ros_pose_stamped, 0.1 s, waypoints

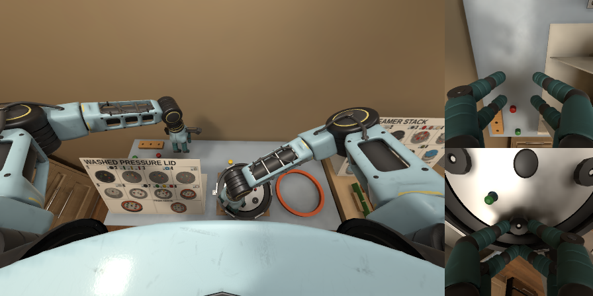R 227 -33 89, -6 5 -100, -67 -74 0, 19, tips 18 -17 130, 19 18 131, -19 5 127, -19 -5 127. L 459 171 156, 0 0 -100, -100 3 0, 34, tips 18 25 131, 19 -25 131, -19 -25 131, -19 25 131. Base. Head 0 60. Camera 120 1 731, 49 0 -87, 0 -100 0
right_pose: {position: {x: 0.2267, y: -0.0331, z: 0.0894}, orientation: {x: -0.932, y: 0.361, z: 0.039, w: 0.014}}
right_gripper: {position: 0.0188}
right_thumb: {thumb_x: 0.0184, thumb_y: -0.0174, thumb_z: 0.1303}
right_index: {index_x: 0.0186, index_y: 0.0177, index_z: 0.1308}
right_middle: {middle_x: -0.0186, middle_y: 0.0053, middle_z: 0.1266}
right_ring: {ring_x: -0.0186, ring_y: -0.0053, ring_z: 0.1265}
left_pose: {position: {x: 0.4594, y: 0.1707, z: 0.1563}, orientation: {x: -0.697, y: 0.718, z: 0.001, w: 0.001}}
left_gripper: {position: 0.0341}
left_thumb: {thumb_x: 0.0183, thumb_y: 0.0253, thumb_z: 0.1309}
left_index: {index_x: 0.0186, index_y: -0.0250, index_z: 0.1312}
left_middle: {middle_x: -0.0186, middle_y: -0.0245, middle_z: 0.1308}
left_ring: {ring_x: -0.0186, ring_y: 0.0247, ring_z: 0.1309}
base: {forward: 0.0000, left: 0.0000, turn_left: 0.000}
head: {pan: -0.001, tilt: 1.052}

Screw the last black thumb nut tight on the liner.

right_pose: {position: {x: 0.2368, y: -0.0275, z: 0.0891}, orientation: {x: -0.769, y: 0.638, z: 0.033, w: 0.025}}
right_gripper: {position: 0.0050}
right_thumb: {thumb_x: 0.0185, thumb_y: 0.0020, thumb_z: 0.1218}
right_index: {index_x: 0.0186, index_y: -0.0133, index_z: 0.1148}
right_middle: {middle_x: -0.0186, middle_y: -0.0111, middle_z: 0.1171}
right_ring: {ring_x: -0.0186, ring_y: 0.0109, ring_z: 0.1172}
left_pose: {position: {x: 0.4597, y: 0.1711, z: 0.1561}, orientation: {x: -0.697, y: 0.718, z: 0.001, w: 0.001}}
left_gripper: {position: 0.0346}
left_thumb: {thumb_x: 0.0183, thumb_y: 0.0260, thumb_z: 0.1310}
left_index: {index_x: 0.0186, index_y: -0.0249, index_z: 0.1313}
left_middle: {middle_x: -0.0186, middle_y: -0.0242, middle_z: 0.1312}
left_ring: {ring_x: -0.0186, ring_y: 0.0245, ring_z: 0.1310}
base: {forward: 0.0001, left: 0.0002, turn_left: 0.001}
head: {pan: 0.002, tilt: 1.045}
